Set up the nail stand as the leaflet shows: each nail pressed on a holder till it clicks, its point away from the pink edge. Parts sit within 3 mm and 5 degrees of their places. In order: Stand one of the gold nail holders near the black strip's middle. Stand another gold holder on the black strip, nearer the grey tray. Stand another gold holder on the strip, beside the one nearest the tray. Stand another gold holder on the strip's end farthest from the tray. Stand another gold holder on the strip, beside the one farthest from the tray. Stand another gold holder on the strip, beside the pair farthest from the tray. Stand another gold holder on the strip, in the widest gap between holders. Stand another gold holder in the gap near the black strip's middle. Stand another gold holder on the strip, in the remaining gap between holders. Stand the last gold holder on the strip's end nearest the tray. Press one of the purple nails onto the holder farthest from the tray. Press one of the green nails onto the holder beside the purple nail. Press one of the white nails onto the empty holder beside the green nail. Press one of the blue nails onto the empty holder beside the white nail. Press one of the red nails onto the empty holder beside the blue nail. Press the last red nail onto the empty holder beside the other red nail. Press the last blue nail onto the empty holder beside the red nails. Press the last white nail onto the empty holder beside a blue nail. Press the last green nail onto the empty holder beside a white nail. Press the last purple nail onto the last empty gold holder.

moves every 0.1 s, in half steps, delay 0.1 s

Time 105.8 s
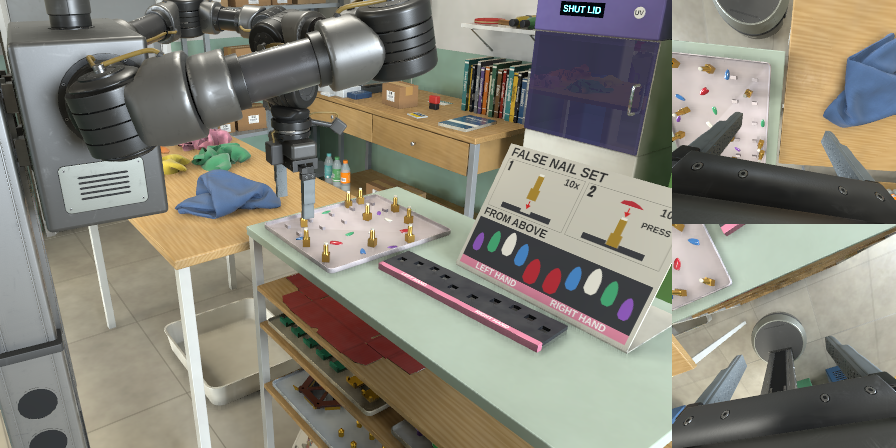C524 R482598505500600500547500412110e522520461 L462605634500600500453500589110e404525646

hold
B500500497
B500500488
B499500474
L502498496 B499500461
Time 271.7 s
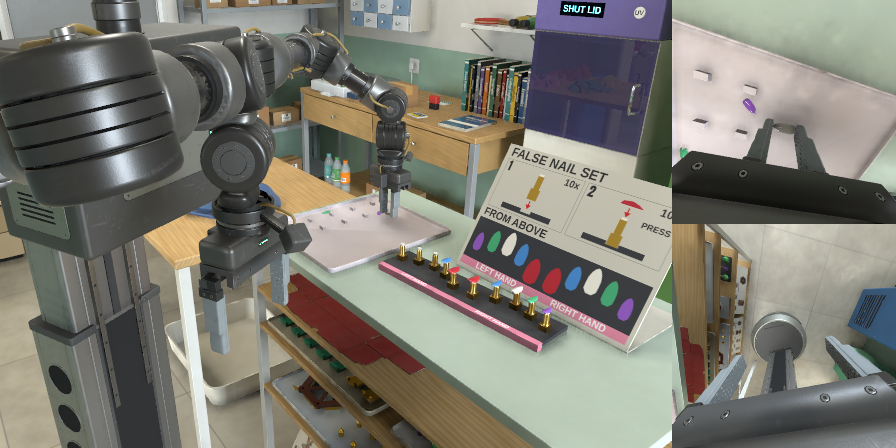C524 R477598408500600500452500412110e463520350 L535650621500600500562500421030e484545621

L526452392500560502500
L529474374500566502500
L529488372500566502500
L529496372500566500500
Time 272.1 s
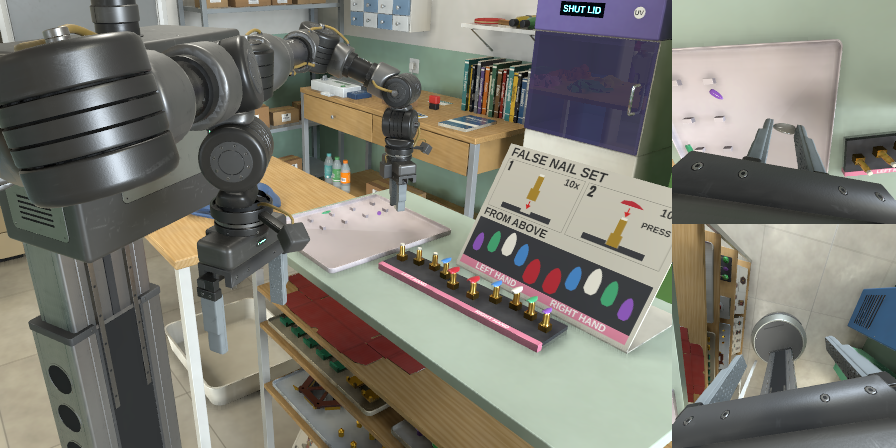C524 R476598408500600500452500412110e463520350 L539639601500600501528500404030e489543620

L530496370498568500500
L529498372498568500500
L531500372500566500500
L533502380500564500500e598506440
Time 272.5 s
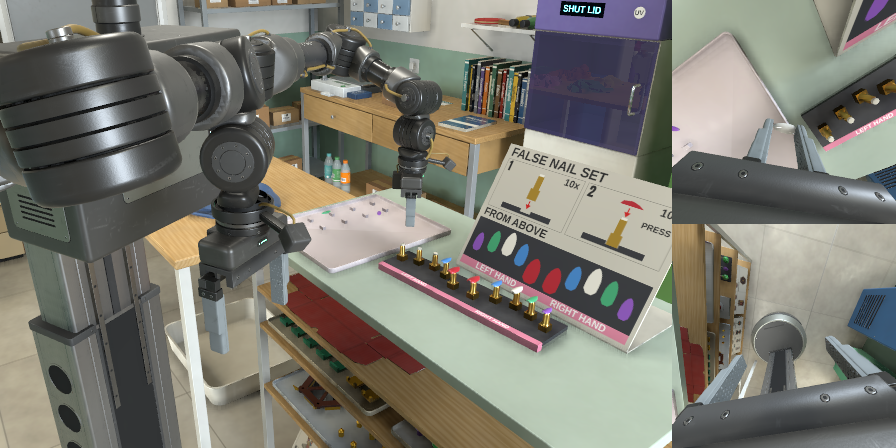C524 R476598408500600500452500412110e463520350 L545639575500600500480500402030e505544613

L534500389500566500500e592500436
L536500413498560500500e573494442
L534502437500554500500e555502451
L526504460500542500500e537502465
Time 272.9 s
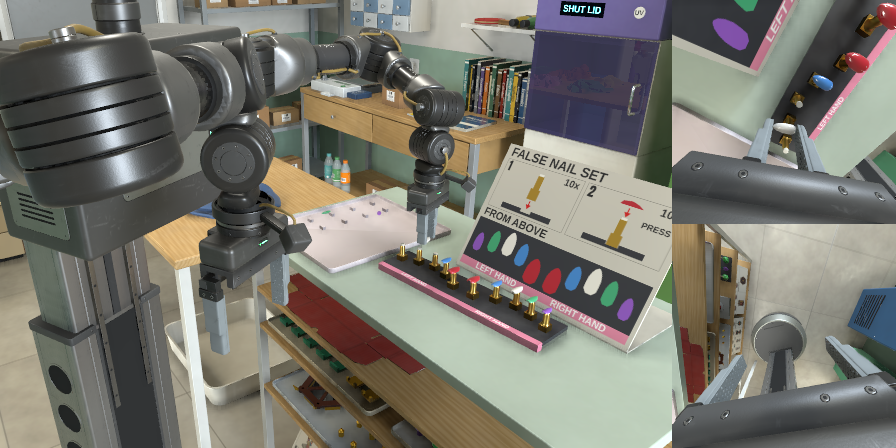C524 R477598408500600500452500412110e463520350 L551639553500600500439500420030e523544600

L514508477500528500500
L507506493498514500500
L502502498
hold
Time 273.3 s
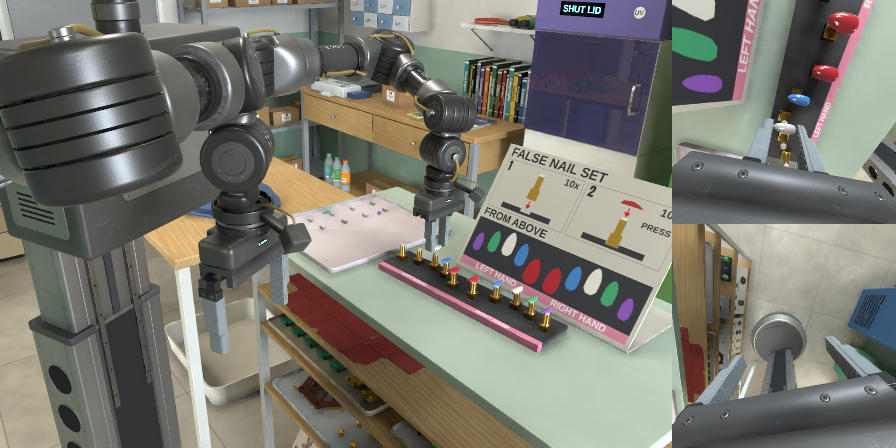C524 R477598408500600500452500412110e463520350 L555640547500600500423500436030e528545595

hold
hold
L500506500502498500500
L500514500
